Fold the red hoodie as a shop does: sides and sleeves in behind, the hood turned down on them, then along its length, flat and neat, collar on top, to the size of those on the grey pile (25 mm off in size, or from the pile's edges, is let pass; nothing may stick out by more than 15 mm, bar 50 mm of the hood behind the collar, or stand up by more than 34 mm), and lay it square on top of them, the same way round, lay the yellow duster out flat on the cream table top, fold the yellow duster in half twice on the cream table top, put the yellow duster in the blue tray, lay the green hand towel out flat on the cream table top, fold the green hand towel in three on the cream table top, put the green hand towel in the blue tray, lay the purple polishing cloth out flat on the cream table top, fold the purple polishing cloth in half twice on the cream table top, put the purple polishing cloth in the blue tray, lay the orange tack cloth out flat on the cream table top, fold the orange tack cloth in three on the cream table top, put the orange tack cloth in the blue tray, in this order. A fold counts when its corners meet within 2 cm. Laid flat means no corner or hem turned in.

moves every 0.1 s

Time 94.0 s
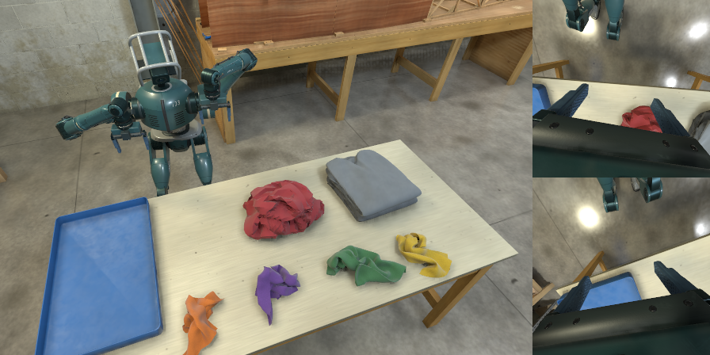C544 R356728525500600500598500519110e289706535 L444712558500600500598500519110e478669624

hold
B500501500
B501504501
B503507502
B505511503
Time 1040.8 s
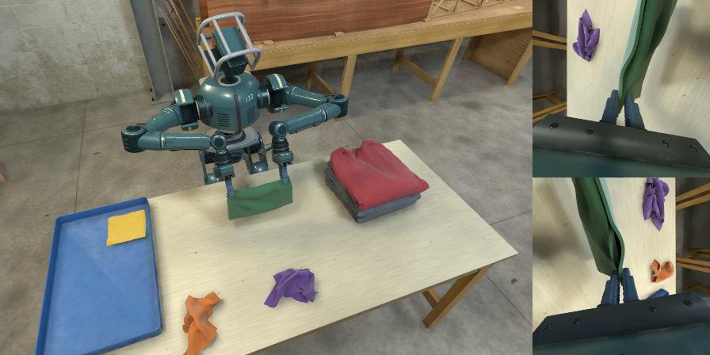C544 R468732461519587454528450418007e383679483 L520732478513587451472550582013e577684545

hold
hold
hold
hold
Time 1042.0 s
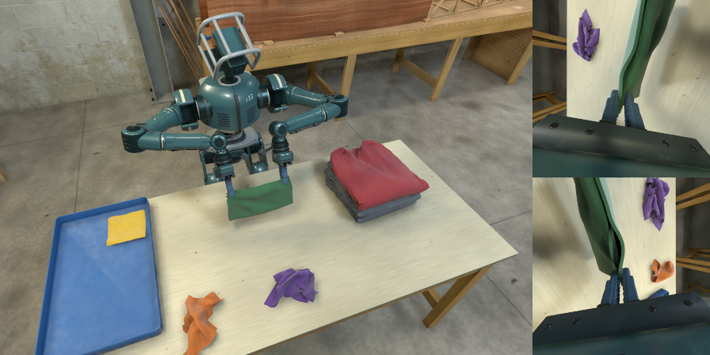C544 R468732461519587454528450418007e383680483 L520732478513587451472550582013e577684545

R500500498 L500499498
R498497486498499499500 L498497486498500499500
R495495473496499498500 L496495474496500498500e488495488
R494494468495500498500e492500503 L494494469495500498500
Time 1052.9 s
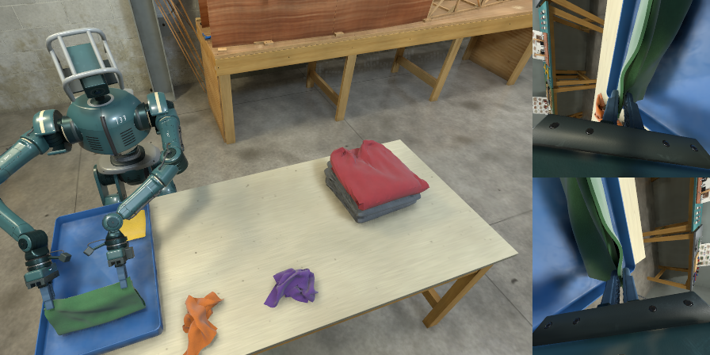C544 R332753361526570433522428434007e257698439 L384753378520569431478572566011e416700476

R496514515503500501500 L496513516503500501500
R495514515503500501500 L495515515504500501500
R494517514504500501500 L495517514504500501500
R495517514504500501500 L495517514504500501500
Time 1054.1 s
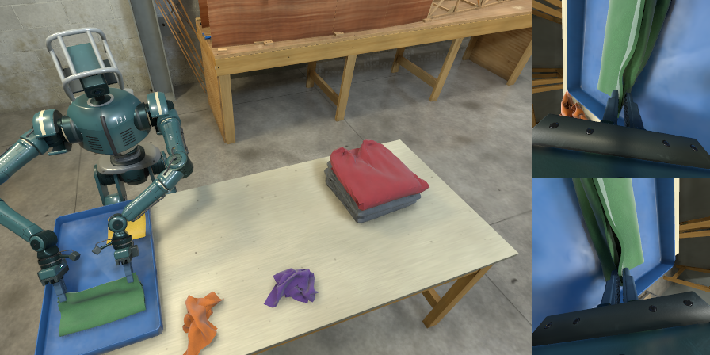C544 R327772375523579443525438425007e252703441 L379772393517579441475562575011e419707478

hold
hold
R498502505 L499503504
R496505509 L498506508
R495507510501500501500 L498507510
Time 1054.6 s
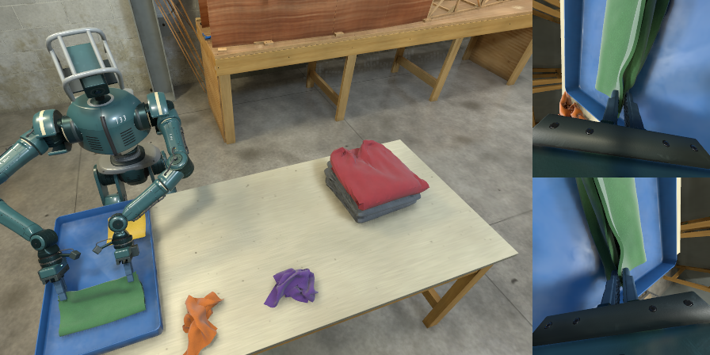C544 R326773377523579443525438425007e251704442 L378773394516579440475562574011e420708479

R496508510 L498508510
R497509510 L498509509
R497510509 L498509509
R497510508 L498510508
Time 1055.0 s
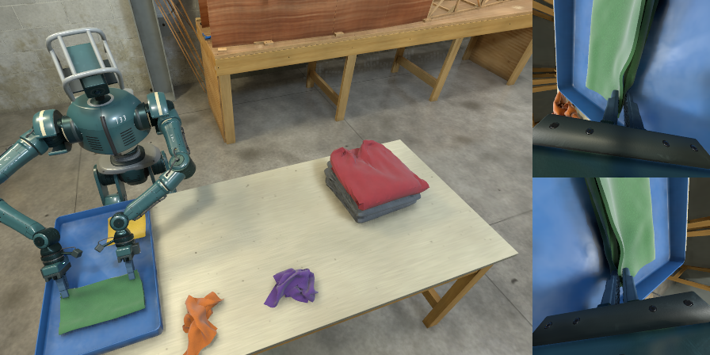C544 R324777381523579443526439425007e249705443 L377777399516579441475562575011e421710480

R497509508 L498510507
R498506505 L499507505
L500503502
hold
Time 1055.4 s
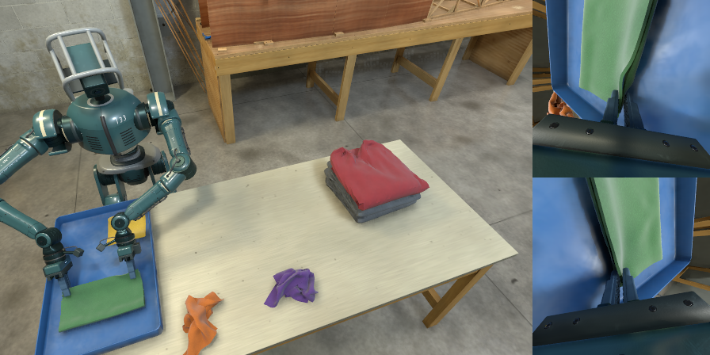C544 R323779383523579443526439425007e248707444 L377780401516579440475562574011e421711480

hold
R501500500500500500517 L500500500500500500514
L500499500500500500513
R501499500 L500498501
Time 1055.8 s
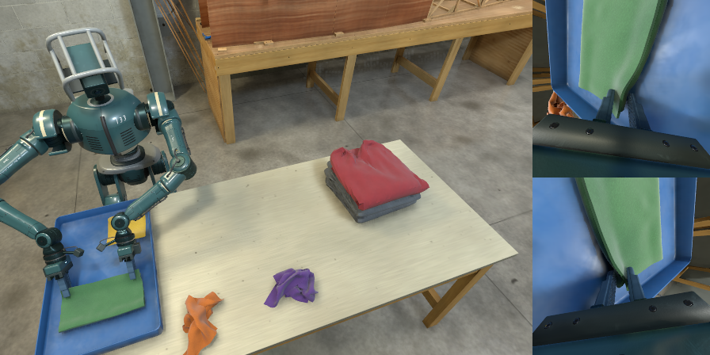C544 R324779383523579443526439425024e248707444 L377779401517579440475562574024e421711480

R501498499 L500496501
R501498499 L500496501
R501499500 L499497501
R499500504501500500500 L498499504502500500500
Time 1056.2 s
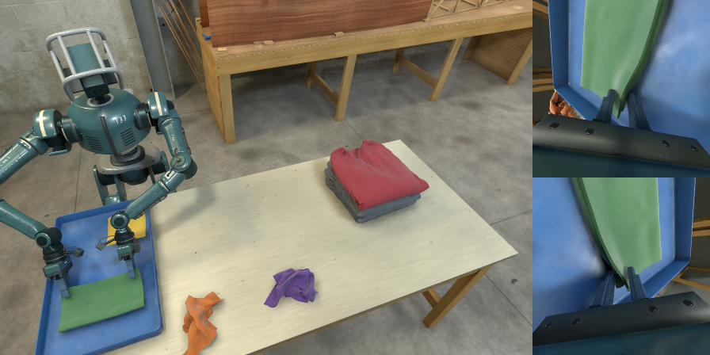C544 R324779384523579443526439425024e248706443 L376778401516579441475561575024e422710480

R498500508502500500500e498495500 L498500507503500501500
R497501509503500501500 L497500509503500501500
R497501509503500501500 L497500510503500501500
R496501510503500501500 L496500510503500501500
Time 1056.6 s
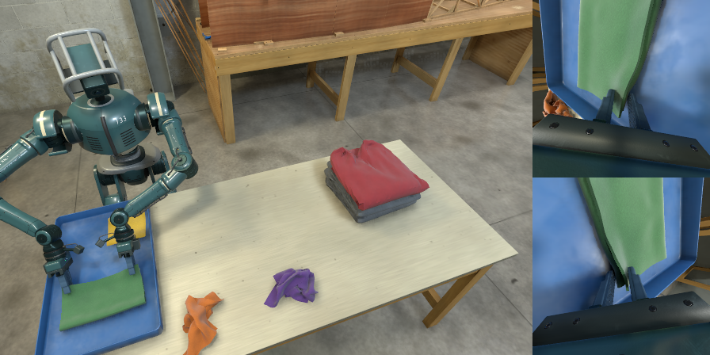C544 R323779388522582447526443422024e247705444 L375778405515582444474557577024e423710480

R497500510504500501500 L497501510503500501500
R498500511504500501500 L497501510504500501500
R497499511503500501505 L498499510503500501505
R496492512 L497493511
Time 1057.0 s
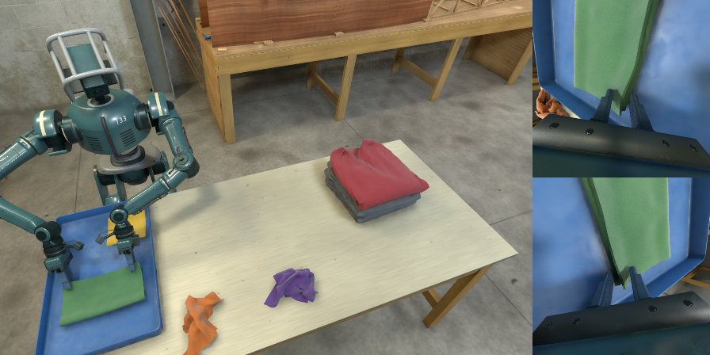C544 R321778393521585451527447420029e245704445 L374778410514584448473554580029e424710481

R496485512500500500496 L497486512501500500496
R496483512500500500497 L496483512501500500497
R496482511 L496482512
R497475508500500500504 L497476508500499500504
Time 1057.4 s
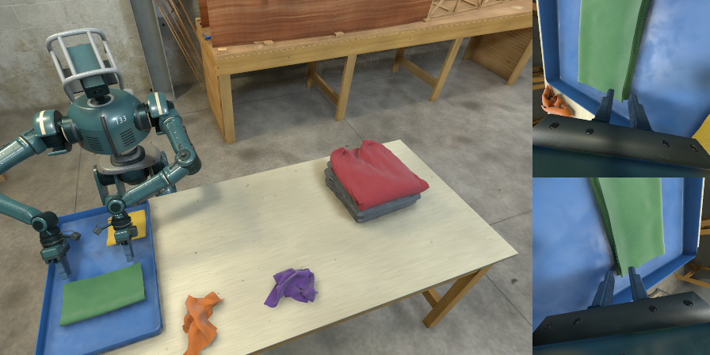C544 R319770398521585451527447420029e241701447 L372770415514585449473553580030e427706482

R498469506 L498470505e504480500
R499466505 L498467504
R498466504 L499466504
R498467504 L498467504
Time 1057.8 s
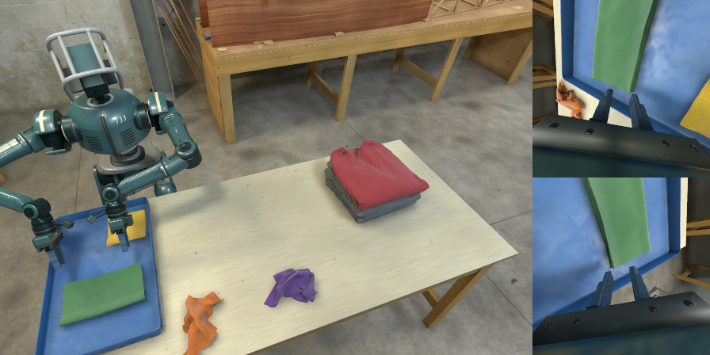C544 R318755400521584451527447420030e237695449 L371755417514585449472553580030e428697482

R499469503 L497469503
R500482502 L498482502
R500495500
R500500499 L501500499
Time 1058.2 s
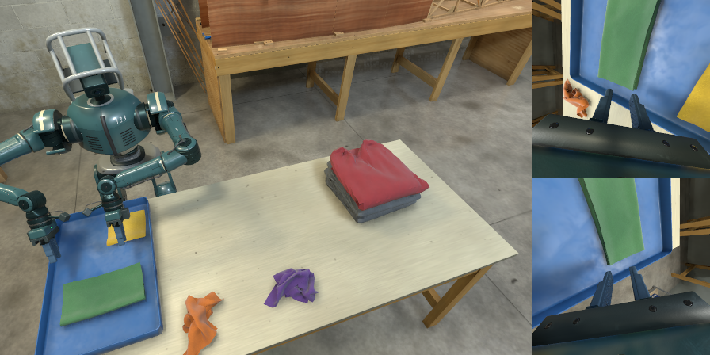C544 R318748400521585451527447420030e236693450 L371748418514585449472553580030e429693482

hold
L500500500
hold
B500501500
B500503500
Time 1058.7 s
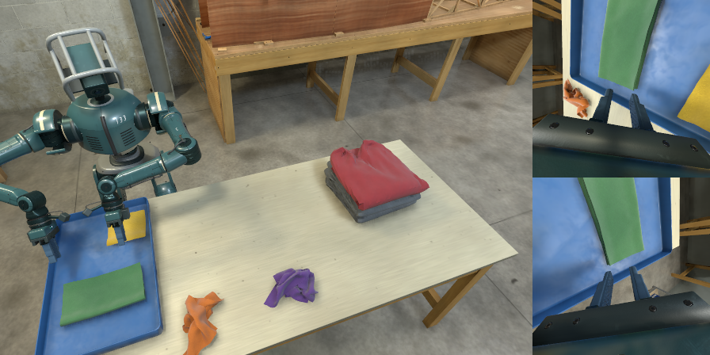C544 R318748400521585451527447420030e236693450 L371748418514585449472553580030e429693482

R500500500 B500507500
B500511500
B500514500
B500517500
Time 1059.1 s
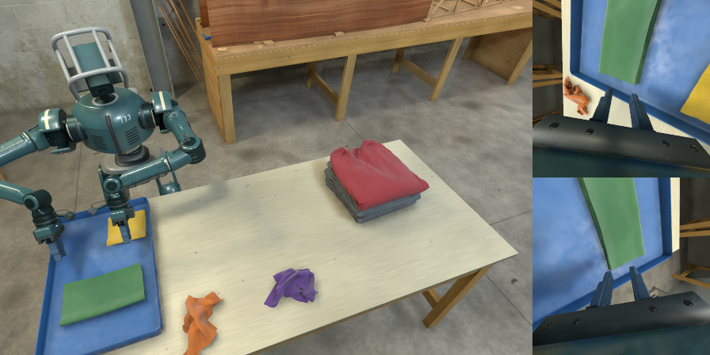C544 R322748402521585451527447420030e240693452 L375748419514585449472553580030e433693483

B500520500
B500523500
B500526500
B500528500
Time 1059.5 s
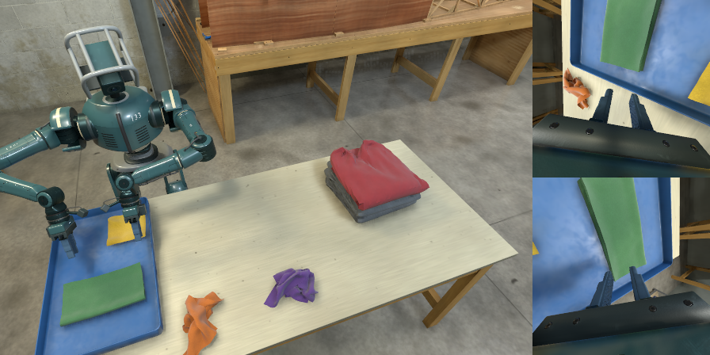C544 R333748406521585451527447420030e249693455 L386748423514585449472553580030e442693487

B500530500
B500532500
B500534500
B501536500
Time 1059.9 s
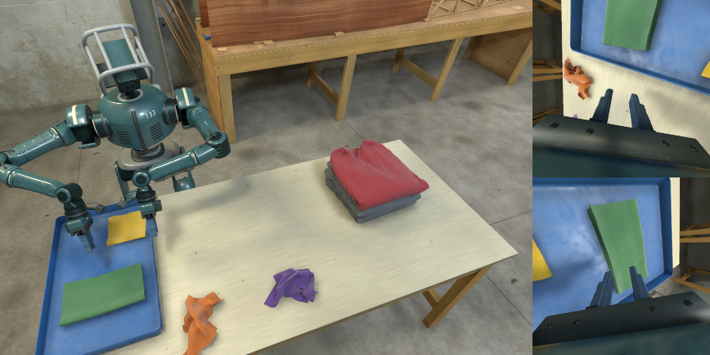C544 R347748410521585451527447420030e263693460 L400748428514585449472553580030e456693491

B501537500
B500538500
B500537500
B500538500
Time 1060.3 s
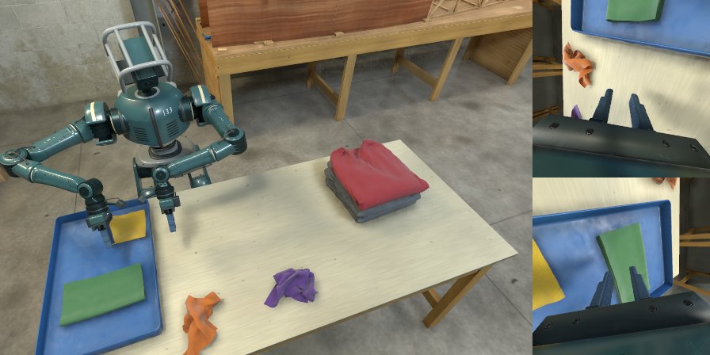C544 R363748416521585451527447420030e279693465 L415748433514585449472553580030e472693497

B500538500
B500537500
B500537500
B500535500
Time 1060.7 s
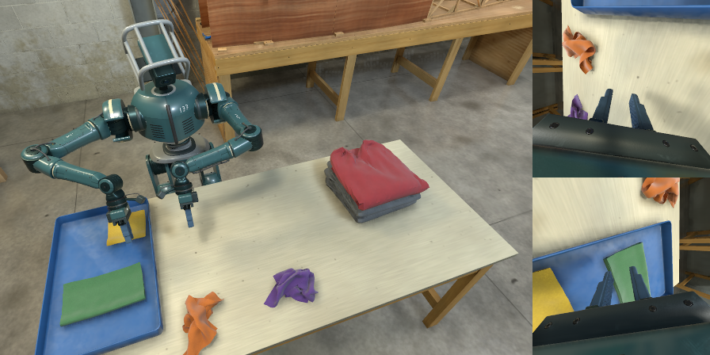C544 R379748421521585451527447420030e295693470 L431748439514585449472553580030e487693502

B500534500
B500532500
B500530500
B500527500
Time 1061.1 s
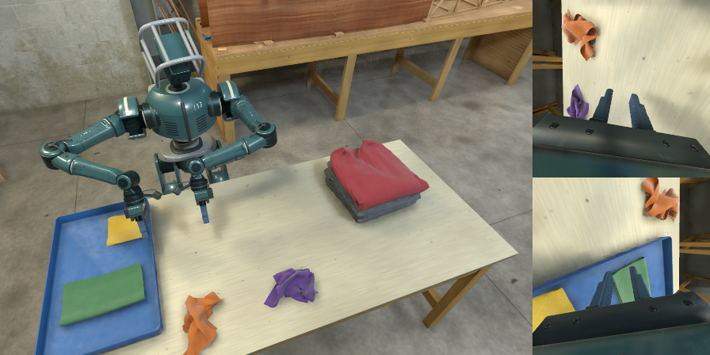C544 R392748426521585451527447420030e308693475 L445748443514585449472553580030e501693507

B500525500
B500522500
B500520500
B500516500
